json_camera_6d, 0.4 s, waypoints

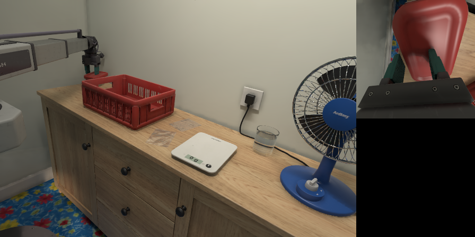R -548 -297 1399, -8 91 40, 98 14 -12, 50. Base. Camera 427, 10 -91 -40
{"arm": {"position": [-0.548, -0.297, 1.399], "rotation": [0.166, -0.385, 0.908, 0.983, 0.143, -0.119], "gripper": 0.050}, "base": [0.000, 0.000, 0.000]}

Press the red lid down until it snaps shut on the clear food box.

{"arm": {"position": [-0.543, -0.337, 1.380], "rotation": [0.168, -0.385, 0.908, 0.981, 0.156, -0.115], "gripper": 0.050}, "base": [0.000, 0.000, 0.000]}
